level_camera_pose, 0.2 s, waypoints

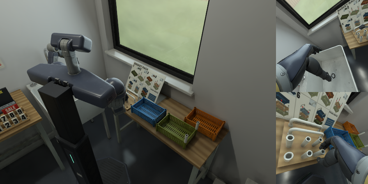R -172 1056 1239, 0 100 -1, 99 0 17, 31, tips 14 24 124, 23 69 125, 7 70 125, -10 41 66, -21 39 59. L -577 738 1328, 0 100 0, -48 0 -88, 96, tips 15 12 123, 21 -106 124, 4 -106 125, -13 -107 122, -28 -104 102. Base. Camera 1138, -2 62 79, 100 3 0
R457764560500600499599500517031t500500500i500500500m500500500r500500500l500500500 L356685582500600500452500412096t500500500i500500500m500500500r500500500l500500500 B500500500

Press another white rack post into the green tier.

R457764560500600499599500517030i500499500
